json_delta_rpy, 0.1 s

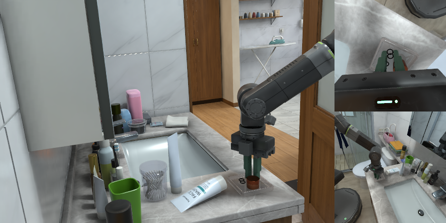R 185 -497 21, 0 0 -100, 25 97 0, 15. Camera 985 -260 440, -82 -52 -26, -52 85 -8

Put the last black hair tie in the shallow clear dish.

{"arm": {"rotation": {"roll": 0.2, "pitch": 0.1, "yaw": 0.1}, "grip": 0.27}}
